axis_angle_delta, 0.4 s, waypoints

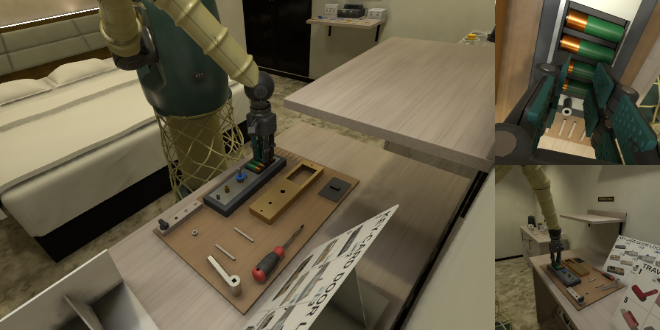R 613 65 77, 0 0 -100, -91 -41 0, 26. Base. Camera 1304 -264 620, -74 29 -61, 42 90 -9

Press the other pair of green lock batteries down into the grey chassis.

position: 0.0 0.0 1.5; rotation: 0.24 0.97 -0.01 0.2
base: 0.0 0.0 0.0
